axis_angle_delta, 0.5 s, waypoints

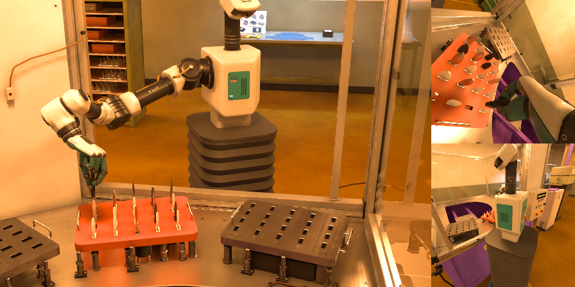R 448 -595 248, 27 -11 -96, 39 92 0, 2, tips 15 38 124, 24 54 126, 6 56 125, -10 42 56, -22 42 51. Base. Camera 1874 -659 879, -90 28 -35, 30 96 0

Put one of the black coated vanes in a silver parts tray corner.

position: -0.3 0.5 0.4; rotation: -0.84 -0.27 0.47 0.2; gripper: 0.0; thumb: 0.2 1.5 -0.6; index: -0.2 -0.9 -0.3; middle: 0.0 -0.6 -0.2; ring: 0.0 0.0 0.0; little: 0.1 0.0 0.0
base: -7.3 5.8 8.2
